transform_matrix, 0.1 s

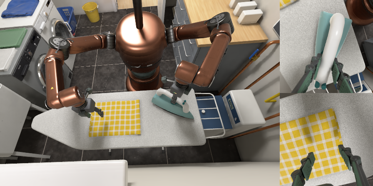R 701 -300 957, 0 0 -100, 0 -100 0, 70. L 646 184 1004, 0 0 -100, -78 62 0, 28. Camera 964 23 1730, -45 -5 -89, 3 100 -7
right matrix: 1.000 0.000 0.001 0.701 0.000 -1.000 0.000 -0.300 0.001 0.000 -1.000 0.957; gripper: 0.070
left matrix: -0.620 -0.785 0.001 0.646 -0.785 0.620 0.003 0.184 -0.003 0.001 -1.000 1.004; gripper: 0.028

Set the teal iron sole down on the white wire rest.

right matrix: 1.000 0.000 0.002 0.701 0.000 -1.000 0.000 -0.300 0.002 0.000 -1.000 0.957
left matrix: -0.653 -0.757 0.001 0.647 -0.757 0.653 -0.006 0.198 0.004 -0.004 -1.000 1.032; gripper: 0.000
